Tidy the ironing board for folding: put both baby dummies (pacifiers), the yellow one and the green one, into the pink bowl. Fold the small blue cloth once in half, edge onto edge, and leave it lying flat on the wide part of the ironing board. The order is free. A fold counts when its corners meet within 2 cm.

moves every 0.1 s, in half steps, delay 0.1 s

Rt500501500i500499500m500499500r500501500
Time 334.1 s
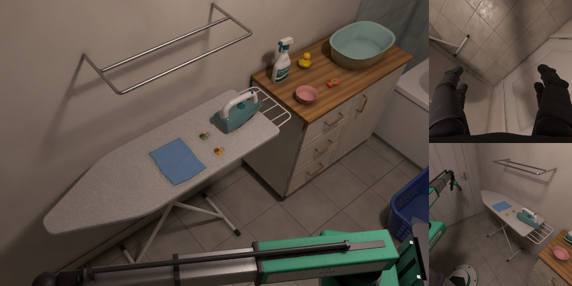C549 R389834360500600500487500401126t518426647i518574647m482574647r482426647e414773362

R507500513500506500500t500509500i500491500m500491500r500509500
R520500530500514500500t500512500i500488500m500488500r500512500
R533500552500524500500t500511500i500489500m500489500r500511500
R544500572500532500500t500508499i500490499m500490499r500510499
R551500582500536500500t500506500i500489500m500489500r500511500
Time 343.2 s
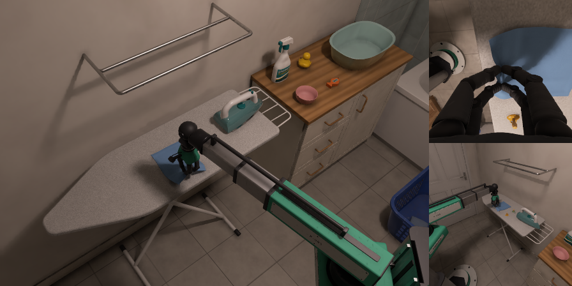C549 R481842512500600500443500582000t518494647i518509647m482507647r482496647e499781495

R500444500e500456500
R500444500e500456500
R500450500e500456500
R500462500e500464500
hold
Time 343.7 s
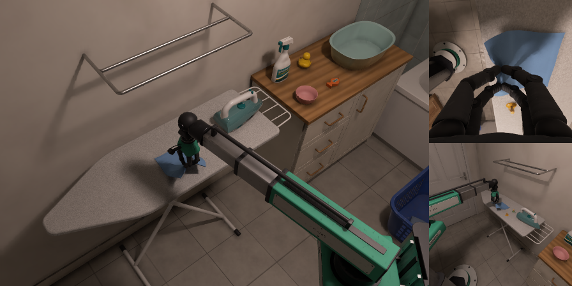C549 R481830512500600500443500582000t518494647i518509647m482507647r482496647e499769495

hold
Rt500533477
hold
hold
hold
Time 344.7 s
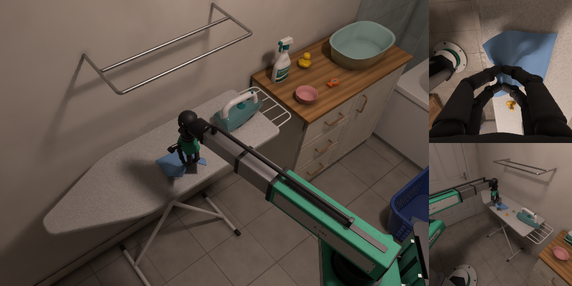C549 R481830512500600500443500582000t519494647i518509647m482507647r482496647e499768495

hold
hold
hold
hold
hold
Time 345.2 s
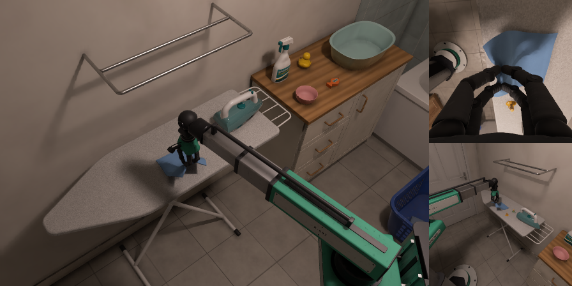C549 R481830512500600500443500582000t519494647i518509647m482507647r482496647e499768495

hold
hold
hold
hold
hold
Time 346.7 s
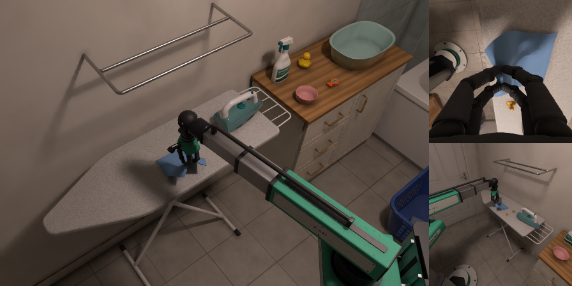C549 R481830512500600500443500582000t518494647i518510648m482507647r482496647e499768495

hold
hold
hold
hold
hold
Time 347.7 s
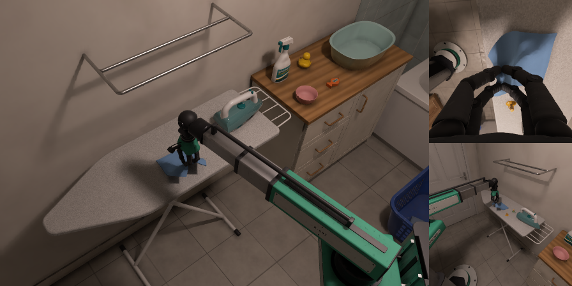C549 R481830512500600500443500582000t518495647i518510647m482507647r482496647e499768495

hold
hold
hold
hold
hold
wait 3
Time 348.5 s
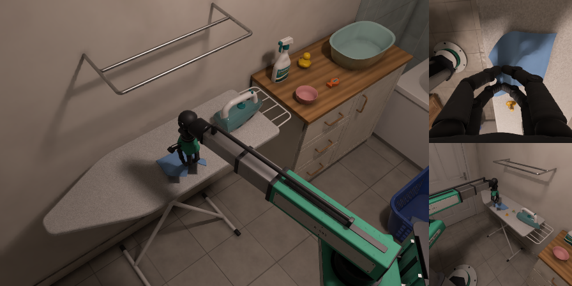C549 R481830512500600500443500582000t518495647i518510647m482507647r482496647e499768495

hold
hold
hold
hold
hold
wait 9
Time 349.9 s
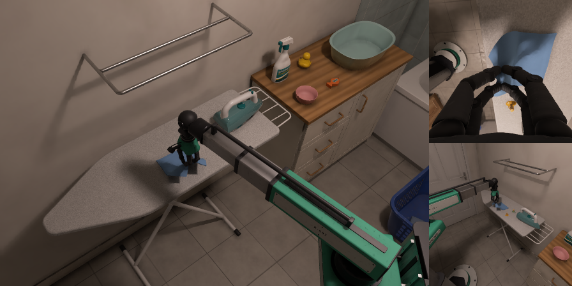C549 R481830512500600500443500582000t518495647i518510647m482507647r482496647e499768495

hold
hold
hold
hold
hold
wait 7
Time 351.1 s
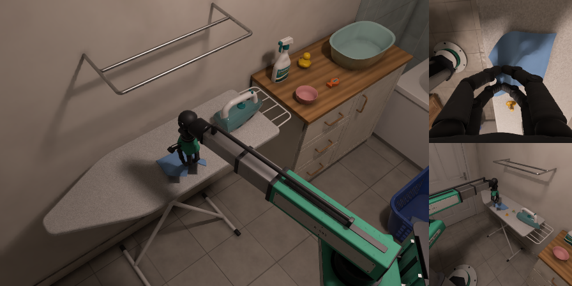C549 R481830512500600500443500582000t518495647i518509647m482507647r482496647e499768495

hold
hold
hold
hold
hold
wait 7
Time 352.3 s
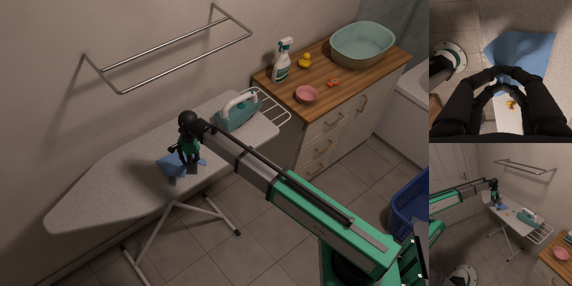C549 R481830512500600500443500582000t518494647i518508646m482507647r482496647e499768495

hold
R491500514
R482500529
R472500544
R467500551
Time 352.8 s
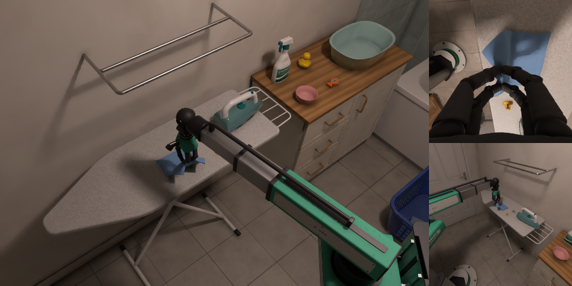C549 R477830519500600500443500582000t518494647i518508646m482507647r482496647e496768501

R468500547
R476500537
R485500524
R491500514
R496500507
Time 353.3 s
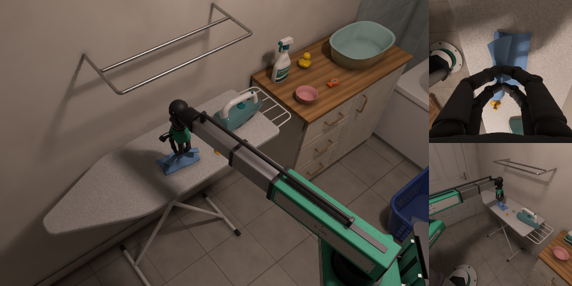C549 R471830527500600500443500582000t518494647i518508646m482507647r482496647e489768509

hold
hold
R500500500
Ri500455465
hold
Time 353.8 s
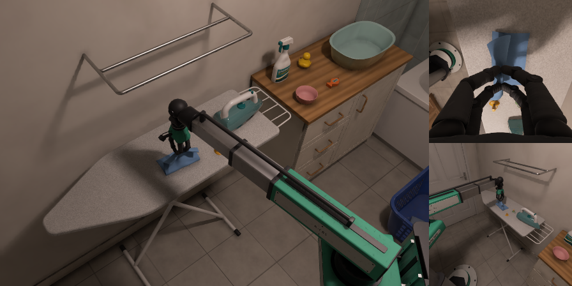C549 R471830527500600500443500582000t518494647i518508646m482507647r482496647e489768510

hold
R500508500e500508500
R500524500e500524500
R500540500e500538500
R500548500e500544500
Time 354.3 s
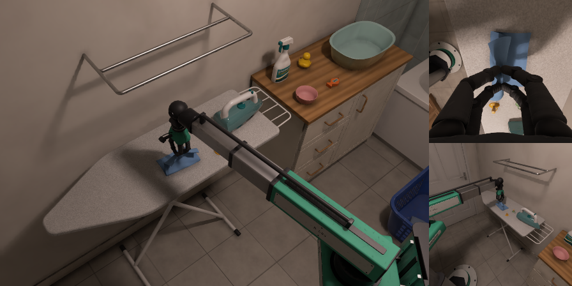C549 R471835527500600500443500582000t518494647i518508647m482507647r482496647e489773510

R500548500e500544500
R500538500e500538500
R500522500e500522500
hold
hold
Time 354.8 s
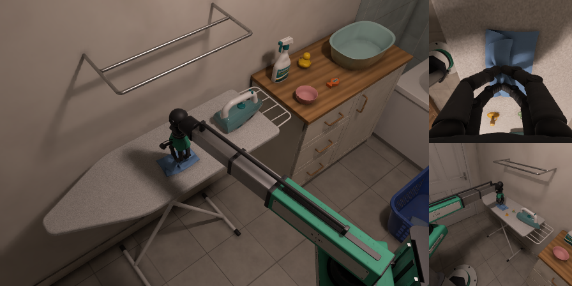C549 R471843527500600500443500582000t518494647i518508647m482507647r482496647e489781510

hold
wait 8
R494500510
R487500522
R479500534
R476500539
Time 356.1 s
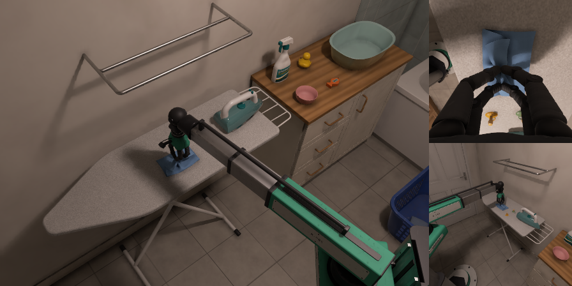C549 R469842530500600500443500582000t518494647i518508647m482507647r482496647e487781514

R477500534
R484500527
R490500517
R492500510
R495500505
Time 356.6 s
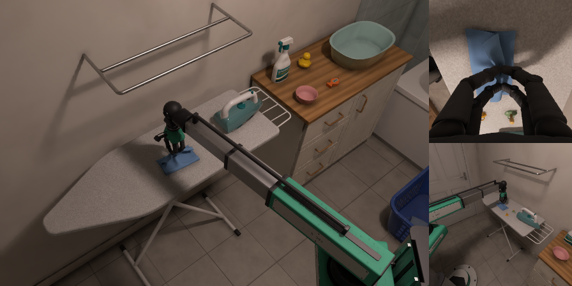C549 R465842538500600500443500582000t518494647i518508647m482507647r482496647e482781520

hold
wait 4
Rt500531479i500458469m500459468r500539468
Rt500514490i500476485m500478485r500521485
Rt500491498i500504498m500505498r500492498
Rt500482499i500517500m500518500r500479500
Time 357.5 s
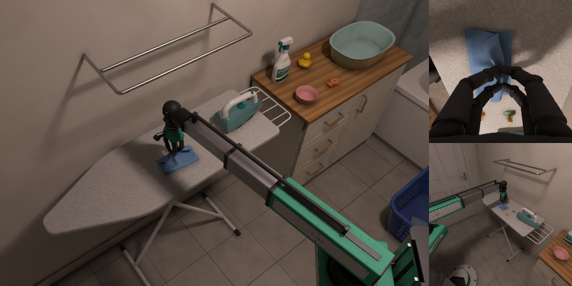C549 R464842538500600500443500582002t518491646i518508646m482508646r482494646e482781520

Rt500482500i500520501m500520501r500477501
Ri500516501
Rt500497500i500506500m500506500r500494500
hold
Ri500499500m500499500r500502500
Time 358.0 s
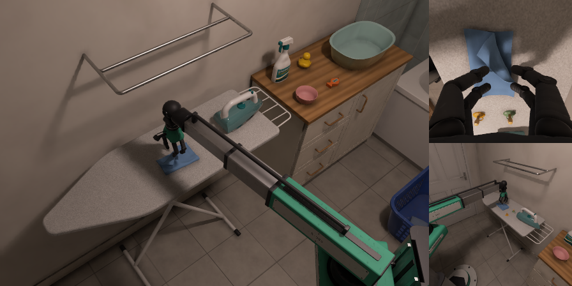C549 R464842538500600500443500582036t518474646i518526646m482526647r482474646e482781520

Rm500499500
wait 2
R498500500500492500500t500492500i500508500m500508500r500492500
R498500500500484500500t500484500i500516500m500516500r500484500
R496500501500476500500
R496500499500470500500
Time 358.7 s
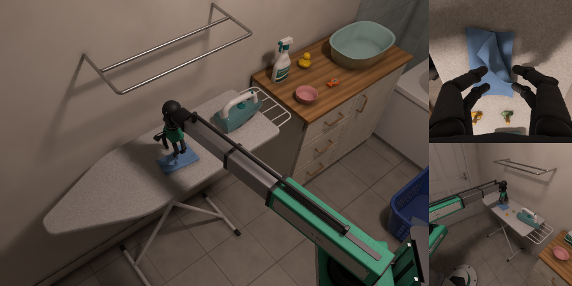C549 R464842538500600500437500577055t518464646i518535646m482535647r482465647e482781520

R496500499500468500500
R496500499500468500500m500501500
R494500499500468500500
R494500499500468500500
R496500501500468500500
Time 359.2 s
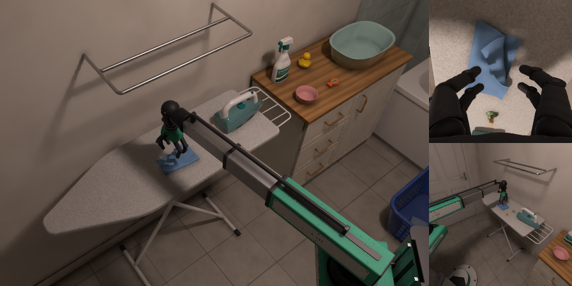C549 R463842538500600500416500555066t518459646i518541646m482541647r482459647e480781520

R496500501500470500500
R496500499500474500500
R496500499500480500500
R498500500500486500500
R498500500500492500500
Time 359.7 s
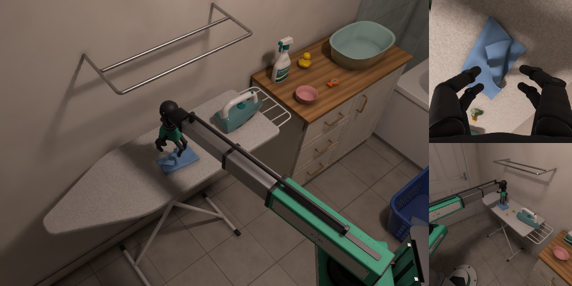C549 R461842538500600500406500533066t518459646i518541646m482541647r482459647e479781520

R500500500500496500500
R500500500
hold
hold
R500506500
R500518500e500518500
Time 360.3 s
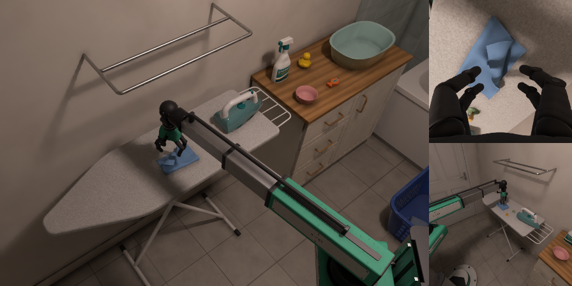C549 R461843538500600500405500530066t518459646i518541646m482541647r482459647e479781520

R500532500e500532500
R500538500e500538500
R500532500e500532500
R500516500e500516500
hold
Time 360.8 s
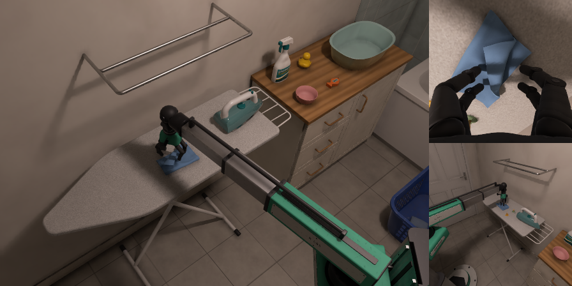C549 R461850538500600500405500530066t518459646i518541646m482541647r482459647e479789520

hold
hold
hold
R492500502
R483500506
R471500509
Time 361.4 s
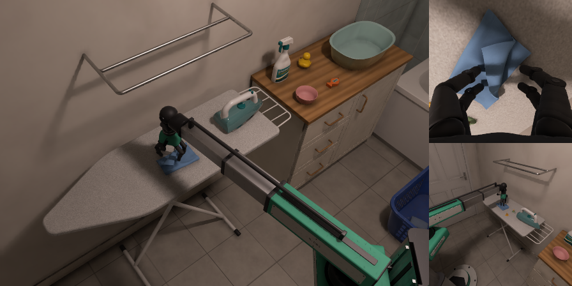C549 R459850539500600500405500530066t518459646i518541646m482541647r482459647e477789521

R465500510
R464500511
R465500510
R465500510
R465500510
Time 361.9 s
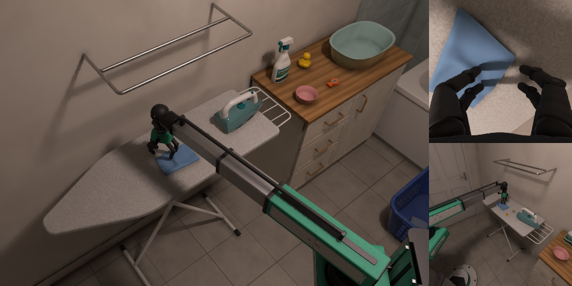C549 R449850542500600500405500530066t518459646i518541646m482541647r482459647e468789524

R470500511
R478500510
R485500506
R492500502
R496500501
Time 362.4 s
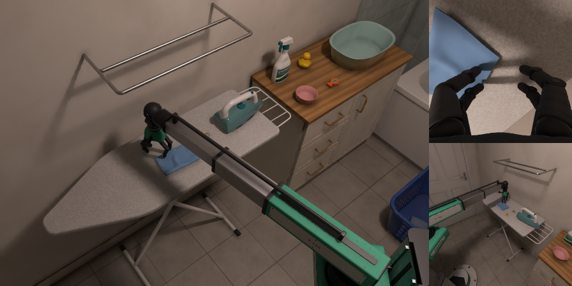C549 R444850543500600500405500530066t518459646i518541646m482541647r482459647e463789526

hold
hold
hold
R500494500
R500482500e500482500
R500466500e500468500
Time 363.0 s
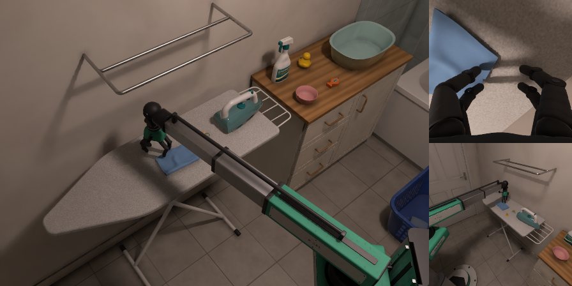C549 R444849543500600500405500530066t518459646i518541646m482541647r482459647e463787526

R500454500e500458500
R500454500e500456500
R500462500e500462500
R500480500e500480500
hold
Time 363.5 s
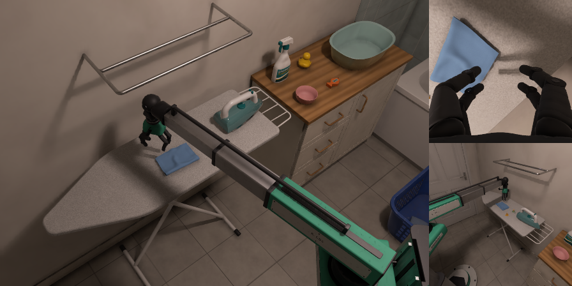C549 R444839543500600500405500530066t518459646i518541646m482541647r482459647e463777526

hold
R523500503500504500500t500506500i500494500m500494500r500506500
R550500504500508500500t500512500i500488500m500488500r500512500
R580500507500510500500t500512500i500488500m500488500r500512500
R595500508500512500500t500511500i500489500m500489500r500511500
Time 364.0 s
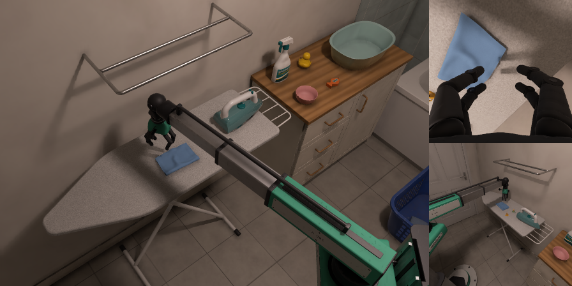C549 R454839544500600500406500535047t518469646i518532646m482532647r482468647e472777527

R601500508500514500500t500503500i500495500m500494499r500505499
R603500510500514500500t500502500m500497500r500503500
R603500510500514500500t500502499i500497499m500496499r500504499
R603500510500514500500t500507499i500491498m500490498r500510498
R603500510500514498500t500501500i500498500m500498500r500502500
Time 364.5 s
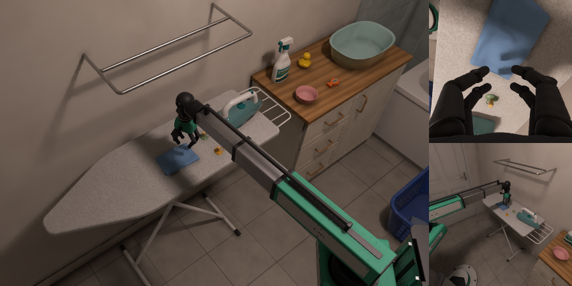C549 R483839547499600500412499547033t518476646i518524645m482523646r482477646e499777528

R603500510500516498500t500504500i500493499m500493499r500507499
R603500510500516500500t500498501i500503501m500505501r500495501
R599500509500514500500i500503501r500496501
R584500508501512498500
R565500507501508498500
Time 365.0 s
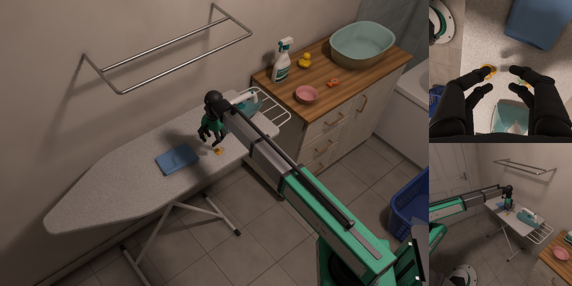C549 R511839550500600500419500559033t518476646i518524646m482525646r482476646e523777529

R544500504500506500500
R527500502
R513500501
hold
hold
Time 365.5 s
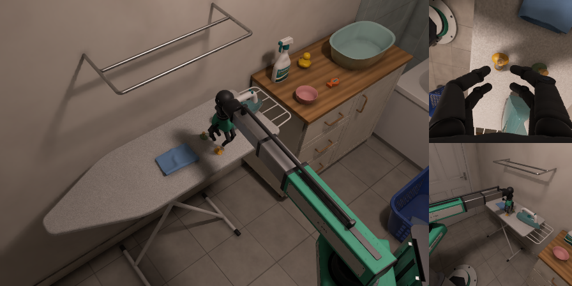C549 R517839551500600500421500561033t518476646i518525646m482525646r482475646e530777529

R500500500
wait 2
R496500499
R493500496
hold
R498500499
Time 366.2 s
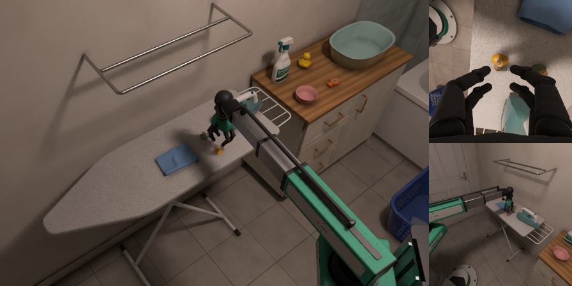C549 R516839550500600500421500561033t518476646i518525646m482525646r482475646e529777529

hold
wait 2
R500510500e498510500
R500528500e498526500
R500542500e498540500
R500544500e498544500
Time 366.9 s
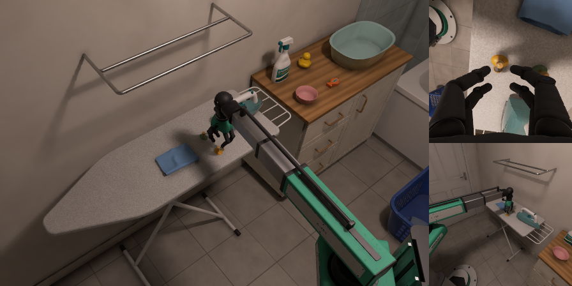C549 R516843550500600500421500561033t518476646i518525646m482525646r482475646e529783529

R500536500e498536500
R500522500e498522500
hold
hold
Rt500501500r500501500
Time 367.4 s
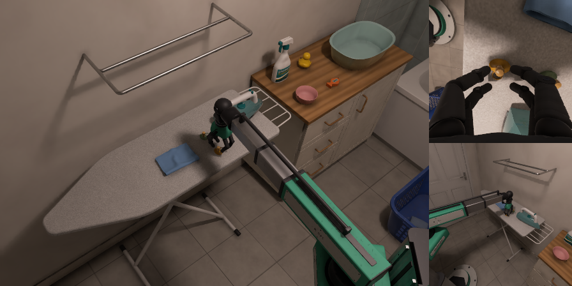C549 R516849550500600500421500561033t518476646i518525646m482525646r482475646e529788529

Rt500505500i500496500m500496500r500505500
hold
Rt500505500i500496500m500496500r500505500
Rt500505500i500496500m500496500r500505500
Rt500505500i500496500m500496500r500505500
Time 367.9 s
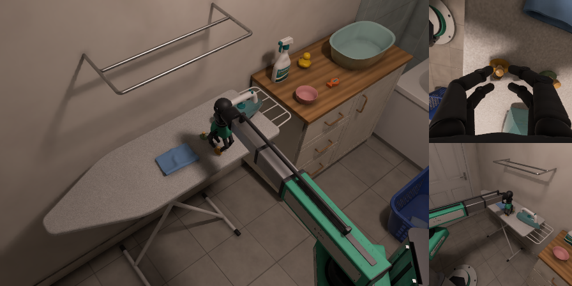C549 R516849550500600500421500561021t518483646i518520646m482520646r482482646e529788529

Rt500505500i500496500m500496500r500505500
Rt500505500i500496500m500496500r500505500
Rt500505500i500496500m500496500r500505500
Rt501500500i500501500m500496500r500505500
Rm500496500r500505500
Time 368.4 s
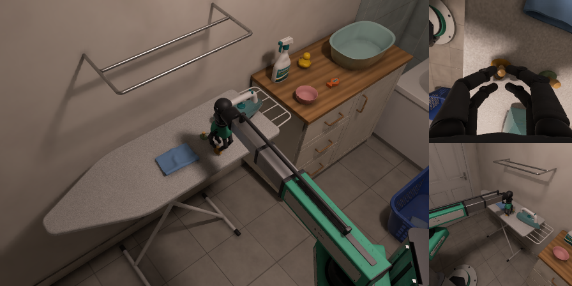C549 R516849550500600500421500561014t518487647i518517647m482515646r482488647e529788529

Rm500496501r500505500
Rm500496500r500505500
Rm500495500r500505500
Rm500494500
hold
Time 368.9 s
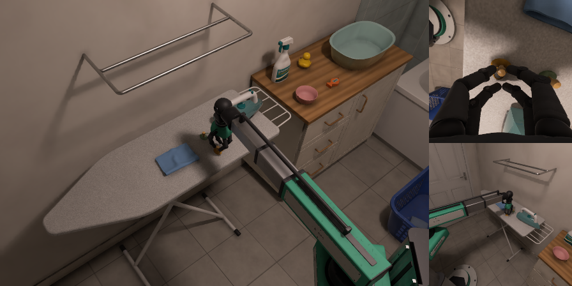C549 R516849550500600500421500561016t519486647i518518647m482509647r482495647e529788529

Rt499501500i500499500m500499500
Rt499506498i500492498m500493496r500509496
Rt500504500i500496500m500496499r500502499
Rt500501500i500498500m500496499r500503499
Rt500505498i500492497m500490496r500509496
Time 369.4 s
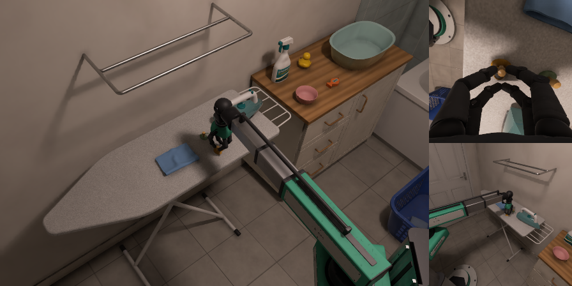C549 R516849550500600500421500561014t518488647i518517647m482508647r482495647e529788529

Rt500510495i500486494m500484492r500516492
Rt500511495i500484493m500482491r500518491
Rt500511495i500484494r500518491
Rt500504499i500493498m500484493r500515493
Rt500504499i500494498m500483492r500516492
Rt500499503i500502504m500497500r500501500
Rt500500503r500501500
R500494500t500501502i500500503r500501500e498494500
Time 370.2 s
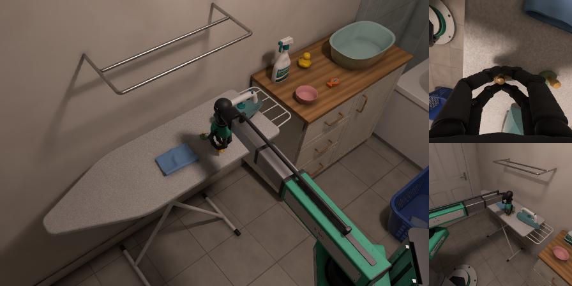C549 R516849550500600500421500561000t518494646i518509646m482507648r482494648e529788529

R500500500i500496500
Rt500502499i500497499m500495498r500504498
Rt500506498i500493497m500490496r500509496
Rt500509495i500489494m500486493r500513493
Rt500511495i500486493m500483492r500517492
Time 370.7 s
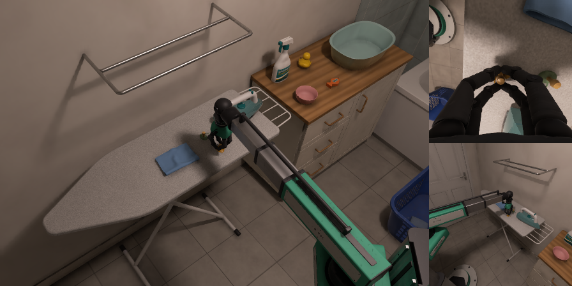C549 R516849550500600500421500561000t518496646i518507646m482506647r482495647e529788529

Rt500509495i500487494m500484492r500515492
Rt500504498i500494497m500492496r500507496
Rt500502498i500497498m500494497r500505497
Rm500495497r500505497
Rt500496500i500502500m500501499r500499499
Rt500486501i500511501m500513500r500488500
Rt500480501i500517501m500520500r500480500
Rt500483500
hold
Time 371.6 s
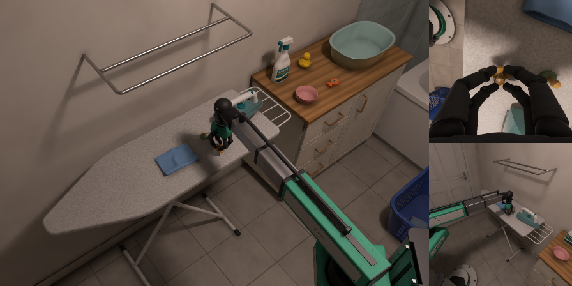C549 R516849550500600500421500561024t518480647i518519647m482519647r482481647e529788529

R500500502m500504500r500496500
R504500507
R509500512
R512500516t500501500
R510500516m500499500r500501500
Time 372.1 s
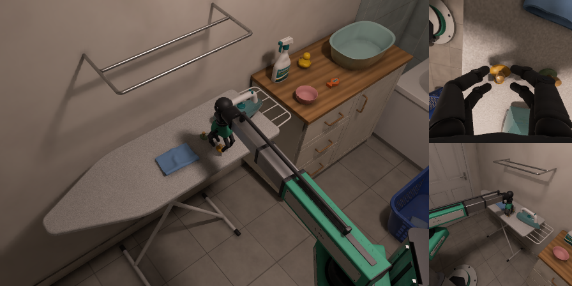C549 R517849552500600500420500561035t518474646i518525647m482526647r482474647e530788531

R507500511
R503500505
hold
hold
hold
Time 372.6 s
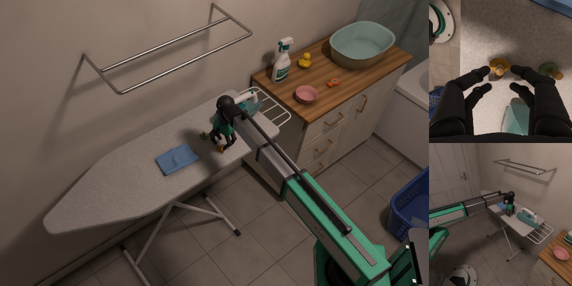C549 R518849554500600500421500561035t518475646i518525647m482525647r482475647e531788532

R500500502t500504500i500494500m500495500r500505500
R502500501
R502500501t500504500i500494500m500495500r500505500
Rt500504500i500494500m500495500r500505500
Rt500504500i500494500m500495500r500505500
Rt500504500i500494500m500495500r500505500
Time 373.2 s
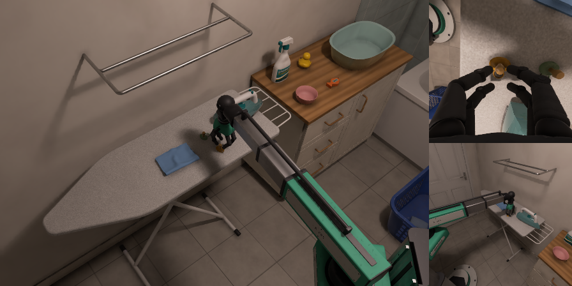C549 R518849554500600500421500561020t518481646i518517647m482518647r482482647e531788532

Rt500504501i500494500m500495500r500505500
Rt500504501i500494500m500495500r500505500
Rt500499500i500499499m500495500r500505500
Rm500495500r500505500
Rm500494500r500505500
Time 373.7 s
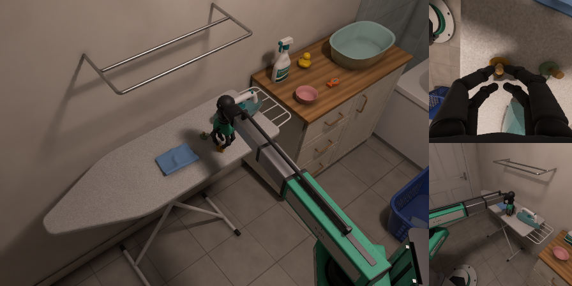C549 R518849554500600500421500561016t518482647i518514647m482511647r482489647e531788533

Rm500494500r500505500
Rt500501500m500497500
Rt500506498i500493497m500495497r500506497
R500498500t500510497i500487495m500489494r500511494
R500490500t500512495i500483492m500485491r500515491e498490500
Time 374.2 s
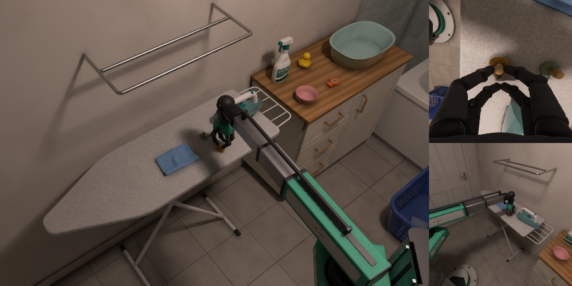C549 R518849554500600500421500561013t518484646i518513646m482506646r482494646e531788533

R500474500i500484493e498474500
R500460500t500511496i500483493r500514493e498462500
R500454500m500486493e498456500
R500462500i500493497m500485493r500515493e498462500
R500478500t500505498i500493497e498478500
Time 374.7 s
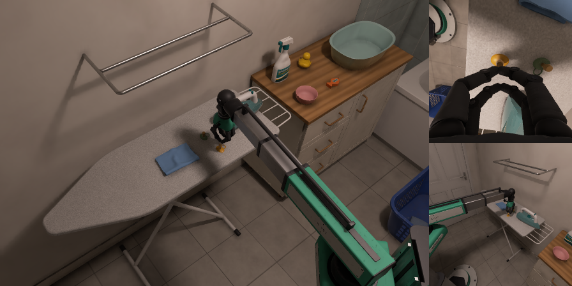C549 R518840554500600500421500561000t518491644i518503642m482505645r482494645e531778532

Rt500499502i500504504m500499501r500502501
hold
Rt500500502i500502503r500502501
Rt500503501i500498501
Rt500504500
